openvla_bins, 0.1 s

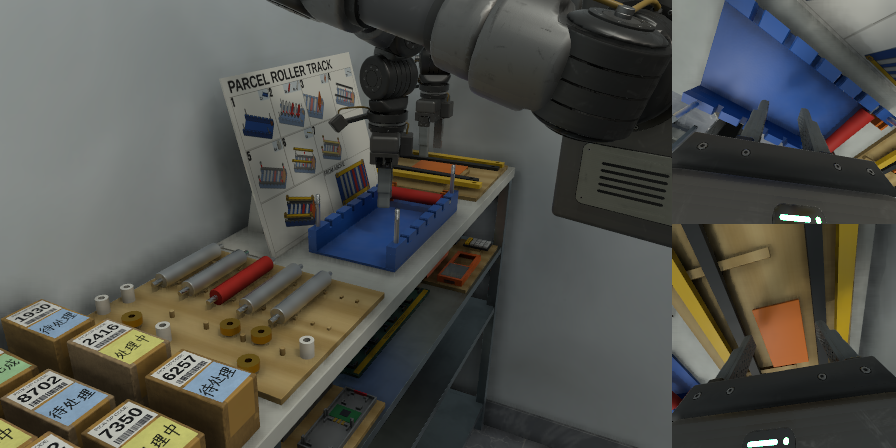R 229 -185 1405, 1 93 38, 48 -33 81, 84. L 87 -50 1034, 0 92 39, 15 -38 91, 42. Camera 1247, 0 -92 -38

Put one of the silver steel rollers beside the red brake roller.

128 128 128 128 128 128 195 118 135 112 129 102 118 97
